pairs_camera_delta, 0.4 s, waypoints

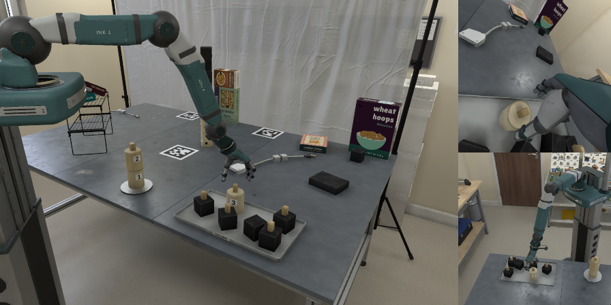R 27 96 1261, -13 91 39, 92 -3 39, 86, tips 15 -4 124, 21 97 125, 4 97 125. Base. Camera 730, 1 -92 -39

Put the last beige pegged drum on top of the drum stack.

position x=+4 y=+3 z=-1 rotation rx=+0.2 ry=+0.1 rz=-0.1 grip=-2 thumb thumb_x=+0 thumb_y=+3 thumb_z=+0 index index_x=+0 index_y=-2 index_z=+0 middle middle_x=+0 middle_y=-2 middle_z=+0 | base forward=-1 left=+0 turn_left=+0.0
